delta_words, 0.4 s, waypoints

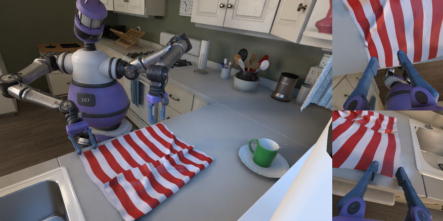R -297 538 597, 56 47 -68, -77 0 -63, 45. L -11 446 720, 4 100 -6, -76 -1 -65, 48. Camera 1471, 3 49 87, 100 -7 0

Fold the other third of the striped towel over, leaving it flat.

R down 4 near 1 tipaway 0 L left 6 down 14 away 82 tipaway 3 cw 2 tipleft 2
